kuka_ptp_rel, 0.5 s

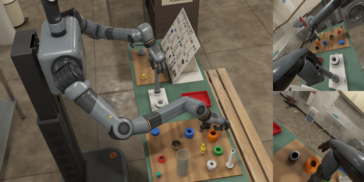R joints 32 34 -34 73 26 -53 33, 696 -266 79, 0 0 -100, 100 -1 0, 96, tips 17 -13 122, 29 106 124, 6 107 124, -13 40 67. L joints 17 44 -30 127 52 -73 -3, 484 97 193, 0 1 -100, -55 83 1, 27, tips 17 -25 123, 26 -69 125, 6 -68 125, -13 -40 64. Torso joints 777. Base. Camera 283 -1166 1310, 4 71 -70, 99 -14 -8

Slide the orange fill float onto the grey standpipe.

R: PTP_REL {A1 0.01, A2 0.08, A3 0.05, A4 -0.09, A5 0.15, A6 0.08, A7 -0.15}
L: PTP_REL {A1 -2.20, A2 -16.17, A3 -11.54, A4 -1.18, A5 -48.35, A6 -22.44, A7 54.01}
L: GRIP(26.8)
L: SET_ring({ring_x 0.1, ring_y -0.5, ring_z 1.1})
